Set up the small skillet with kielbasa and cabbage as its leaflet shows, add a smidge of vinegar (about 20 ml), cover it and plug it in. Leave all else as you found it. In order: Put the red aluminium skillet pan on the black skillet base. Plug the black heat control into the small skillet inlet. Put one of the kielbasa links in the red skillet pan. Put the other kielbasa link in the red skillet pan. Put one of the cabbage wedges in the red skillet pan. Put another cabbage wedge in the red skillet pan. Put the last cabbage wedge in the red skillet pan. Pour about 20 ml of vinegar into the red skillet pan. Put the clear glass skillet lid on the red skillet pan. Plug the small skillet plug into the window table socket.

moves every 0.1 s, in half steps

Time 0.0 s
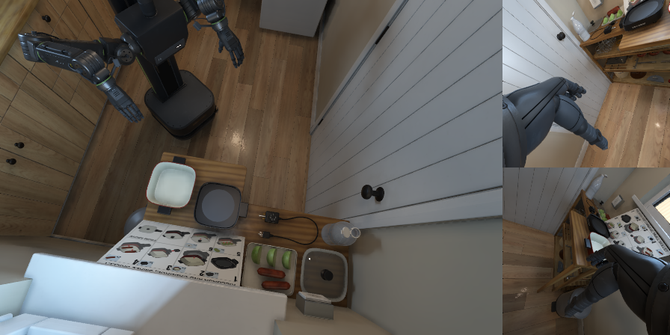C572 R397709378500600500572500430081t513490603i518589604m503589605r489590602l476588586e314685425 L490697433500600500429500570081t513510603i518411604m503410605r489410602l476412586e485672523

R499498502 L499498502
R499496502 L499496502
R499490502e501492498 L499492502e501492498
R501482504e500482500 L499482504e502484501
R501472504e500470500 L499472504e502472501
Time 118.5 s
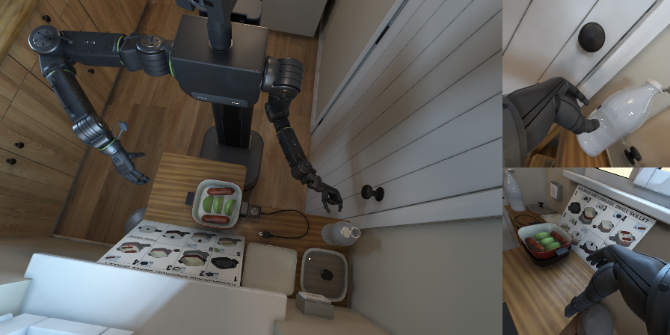C572 R420702315540591511527500404081t513490603i518589604m503589605r490590602l476588586e358654397 L597727283514508401401500486019t513483605i513439606m506464562r492466555l482467550e544728393

hold
hold
Li500499500
Lt499509501i500488499m499497507r500500503
Lt499527498i501475496m498484525r499496520l500502508
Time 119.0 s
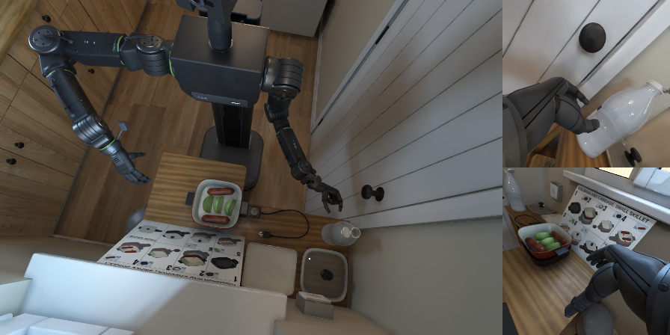C572 R420702315540591511527500404081t513490603i518589604m503589605r490590602l476588586e358654397 L597727283515508401401500485022t513484605i513436606m505463564r492466556l482467550e543728392

Lt499539491i504461489m498451534r497470539l498489530
Lt500538485i505465486m499432521r497434533l494455536
Lt498524486i504476488m500445505r498434514l491432514
Lt501512490m500472494r501451494l494441493
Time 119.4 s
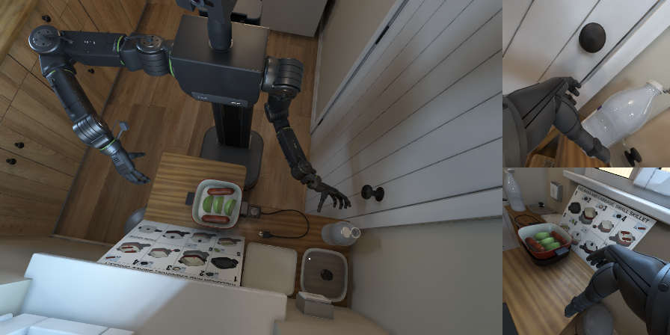C572 R420702315540591511527500404081t513490603i518589604m503589605r490590602l476588586e358654397 L597727283515508401401500485081t512525595i517394593m503401596r488411597l477428589e543728392

Lt501506495i501496497m500489495
Lt501502498m500494497r501491495l500490491
L502500499t500495504i500506505m500503504r500504504l502504504
L503504488t500490508i500512509m500511509r500511508l502504504
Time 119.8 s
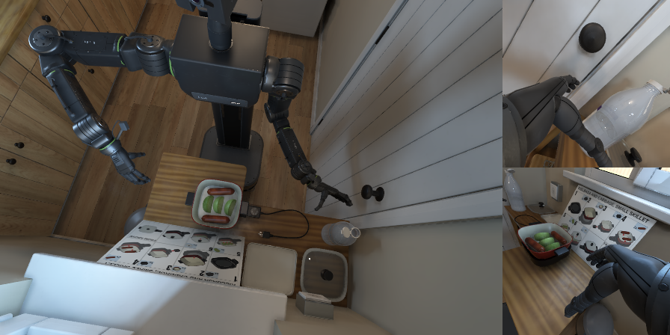C572 R420702315540591511527500404081t513490603i518589604m503589605r490590602l476588586e358654397 L597727283515508401401500485081t512530590i518391591m503391592r490391590l475398574e543728392

L506508471t500489508
L507512450t500492506m500506504l501504503
L509518434t500498502i500502501m500501500l500502502
L511518426t500507495m500501500e511506426
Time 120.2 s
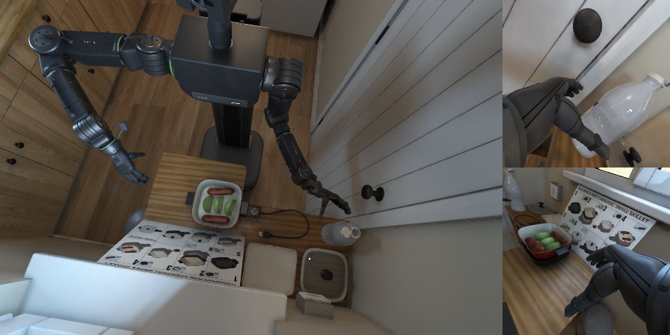C572 R420701315540591511527500404081t513490603i518589604m503589605r490590602l476588586e358654397 L598728278515507401401500485081t512520598i518402599m503401600r490401597l477405580e543729385

L511516428t500502498i500501501m500501501e515502427
L511512437t500498501
L510508449t500496502
L507504465t500496502i500501500m500501500
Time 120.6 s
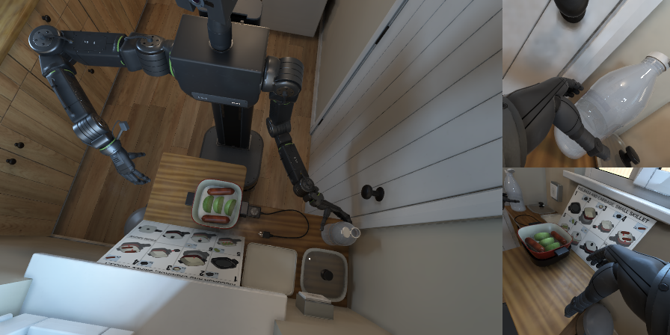C572 R420701315540591511527500404081t513490603i518589604m503589605r490590602l476588586e358654397 L600731265515507401401500485081t513520598i518403600m503402601r490402597l476405580e545729374

L504500478t500501500
Lt500499501
L501498496i500499500
hold
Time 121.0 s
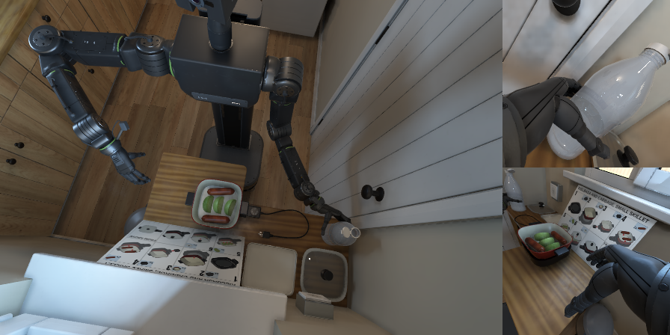C572 R420702315540591511527500404081t513490603i518589604m503589605r490590602l476588586e358654397 L600731262515508401401500485081t512519599i518403600m503403601r490402597l476405580e546729371

L502500501
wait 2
L502498501
L503498497
hold
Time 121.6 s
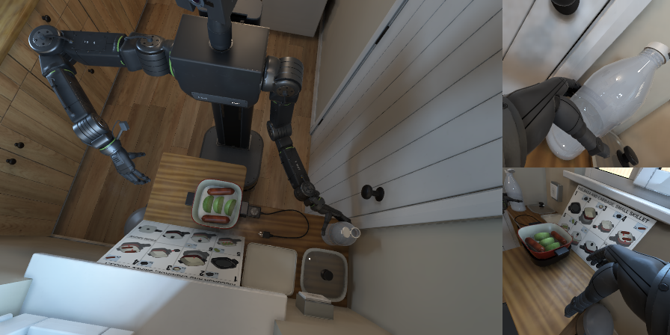C572 R420701315540591511527500404081t513490603i518589604m503589605r490590602l476588586e358654397 L600731261515508401401500485081t512519599i518403600m503403601r490402597l476405580e546729371

hold
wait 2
Lt500495502i500506503m500504502r500504503l500503502
Lt500495503i500506504m500505503r500505503l500504503
Li500506504r500505503l500504503
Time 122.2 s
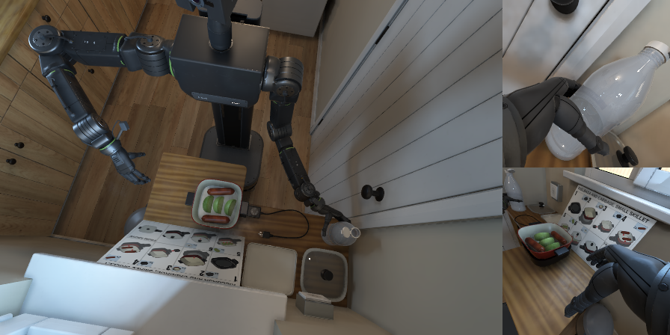C572 R420701315540591511527500404081t513490603i518589604m503589605r490590602l476588586e358654397 L600731261515508401401500485081t513517600i518405601m503405602r490403599l476407582e546729370

Lt500497502i500506503m500504503r500506503l500505503
Lt500493503i500503501m500505502r500505502l500505503
Lt500493502m500505501r500505501l500504503
Lt500498501m500505500r500505500
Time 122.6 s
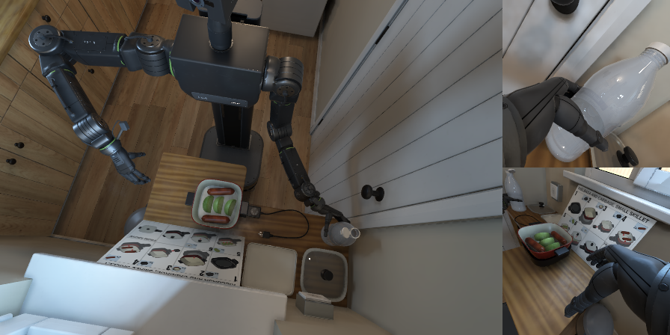C572 R420701315540591511527500404081t513490603i518589604m503589605r490590602l476588586e358654397 L600731261515508401401500485081t512512603i518410604m504410605r490410602l476412585e546729371

Lm500505500r500505500
L499496502t500501500m500506500r500505500l500502501
L501490502m500506500r500505500l500503502
L501482504t500493502i500502501m500501500r500503500l500504502
